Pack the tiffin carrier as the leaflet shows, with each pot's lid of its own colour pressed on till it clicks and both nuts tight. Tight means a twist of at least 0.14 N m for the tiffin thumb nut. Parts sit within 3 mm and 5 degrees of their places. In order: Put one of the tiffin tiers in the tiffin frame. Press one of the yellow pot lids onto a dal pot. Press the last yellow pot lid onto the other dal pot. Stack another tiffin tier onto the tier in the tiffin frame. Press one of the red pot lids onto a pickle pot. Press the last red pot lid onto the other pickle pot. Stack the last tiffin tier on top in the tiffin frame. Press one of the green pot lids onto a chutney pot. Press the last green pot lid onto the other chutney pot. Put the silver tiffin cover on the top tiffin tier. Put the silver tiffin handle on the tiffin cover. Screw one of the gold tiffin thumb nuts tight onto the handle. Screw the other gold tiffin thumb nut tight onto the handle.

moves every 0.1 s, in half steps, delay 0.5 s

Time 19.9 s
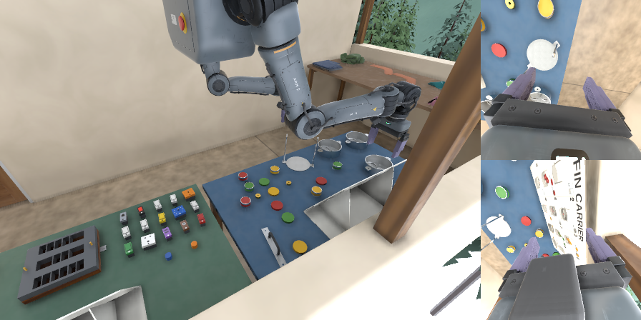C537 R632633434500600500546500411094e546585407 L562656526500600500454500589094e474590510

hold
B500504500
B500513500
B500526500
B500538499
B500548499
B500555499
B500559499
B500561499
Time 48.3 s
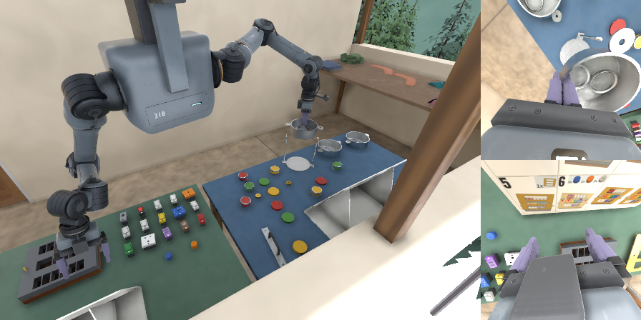C537 R384667341496597476419482444094e349637427 L581654528500600500474500403007e525549558

L500538500
L500550500
L498542501
L500528500
L500518500
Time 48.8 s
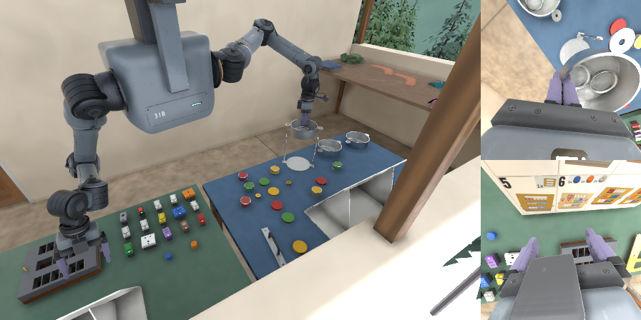C537 R384667341496597476419482444094e349637427 L581655528500600500475500403007e525549558

L500514500e503510500
L500510500e497508503
L500508500
L500504500
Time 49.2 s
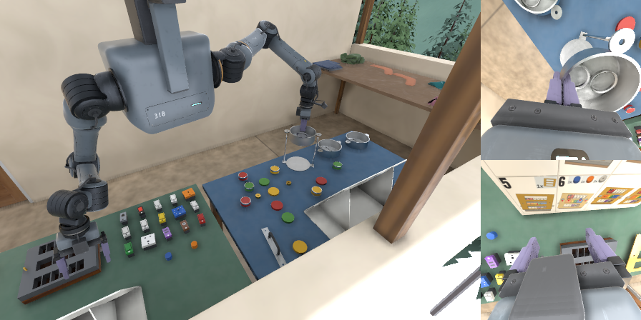C537 R384667341496597476419482444094e349637427 L581666528500600500475500403007e529552557

hold
hold
L500512500
L502524499
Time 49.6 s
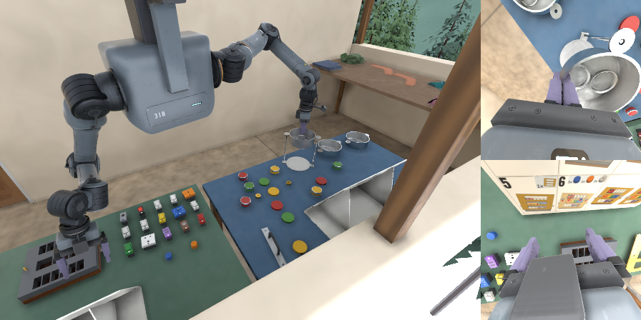C537 R384668341496597476419482444094e348638426 L581669528500600500475500403007e530554557

L502518499
L501506502
L500502503499498498500
L498502501
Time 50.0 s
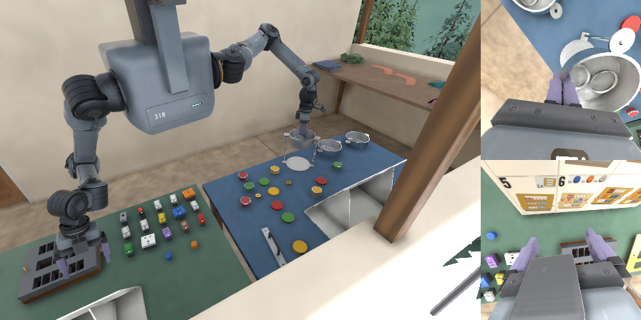C537 R384667341496597476419482444094e348638427 L581670528500600500475500403007e531554556

L500512500
L502524499
L500544497
L499560498e531524484
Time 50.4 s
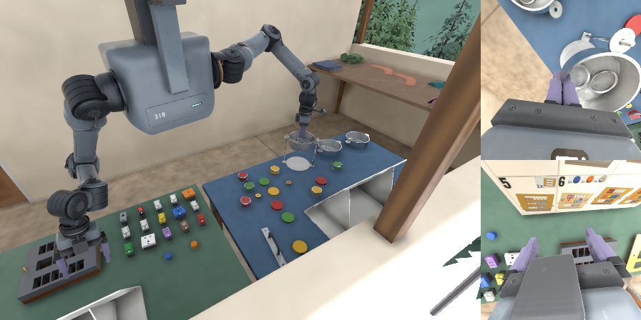C537 R384667341496597476419482444094e348638427 L581673528500600500475500403007e532555556

L500566500e531530481
Re499502498 L502566499e536528477
L500564500e540526470
L503558500e550512460
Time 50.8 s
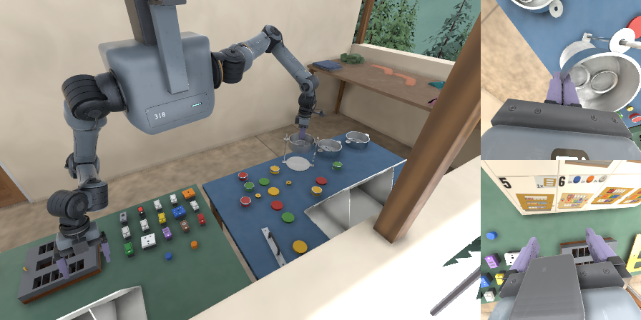C537 R384667341496597476419482444094e348638427 L581677528500600500476500403007e533556555

L500546500e539512466
L499530498e524508476
L498520501e517504483
L498512501
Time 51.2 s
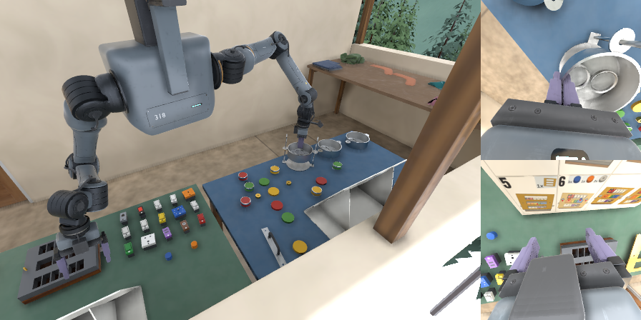C537 R383667341496597476419482444094e348638426 L581693528500600500476500403007e541562551

L500506500
hold
hold
L502500499500500500519
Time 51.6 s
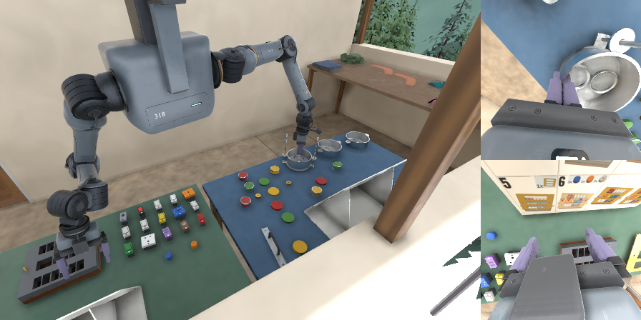C537 R384667341496597476419482444094e348637427 L581703528500600500476500403007e551565542

hold
hold
L500500500
hold
hold
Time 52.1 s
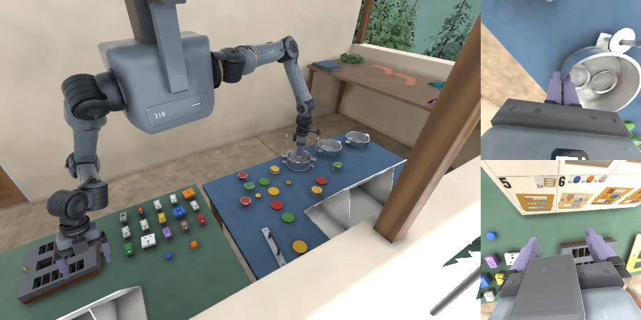C537 R384667341496597476419482444094e348637427 L581703528500600500476500403007e551565541

hold
hold
L500482500
Re499500498 L500460500e482474519
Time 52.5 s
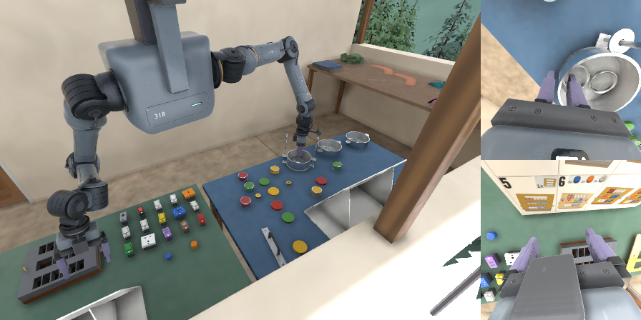C537 R384667341496597476419482444094e348637427 L581703528500600500476500403026e551566541

L499442498500496500500e473464524
L498432491500488500500e462464530
Re501500502 L495448470500480500500e471480522
L490470448500470500540
L480484419498454501540
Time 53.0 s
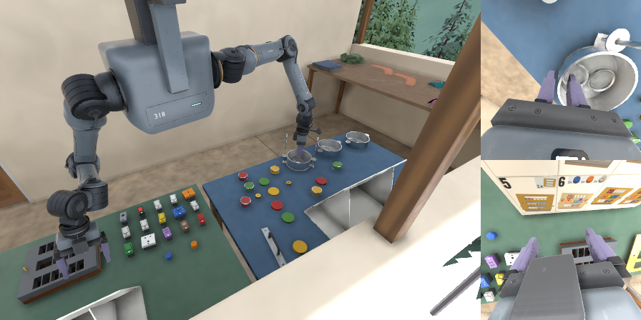C537 R384667341496597476419482444094e348637427 L581701528500600500476500403026e550565542

L466492403498442501540
L452498399500432500540
L442504402501424502533
L436510405498422501500
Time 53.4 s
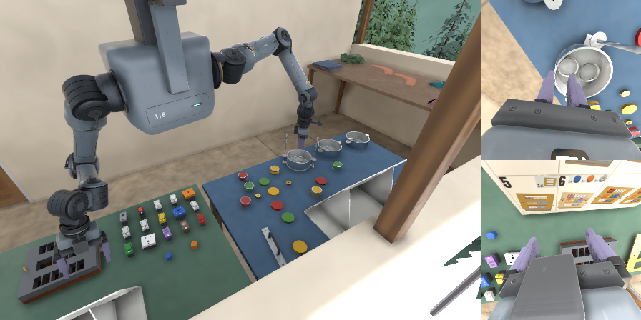C537 R384667341496597476419482444094e348637427 L580688522501600500491500400026e543558548

L433514407500420500500
L431516411500420500500
L431518411498420501500
L428520414498424501500
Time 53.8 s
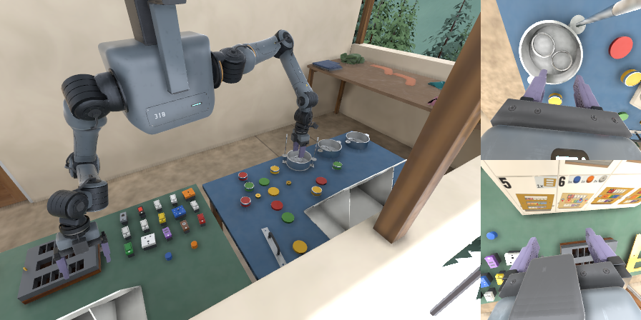C537 R384667341496597476419482444094e348637427 L571687503501600500534500406060e546560546

L427522415500430500500
L432520421500440500500e549538404
L441516432498452501500
L461512452498468501500
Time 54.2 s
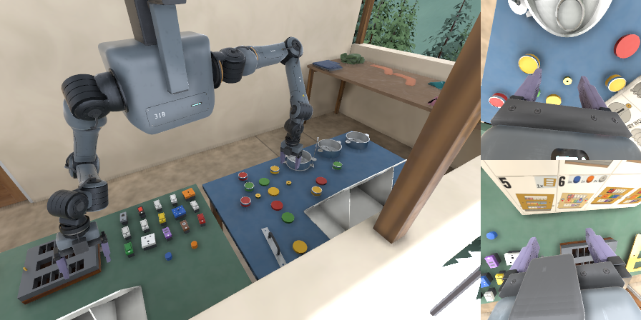C537 R384667341496597476419482444094e348637427 L555691480500600500586500449072e558568533

L474508473501484502500
L490504488501494502500
L499500496
L500500500
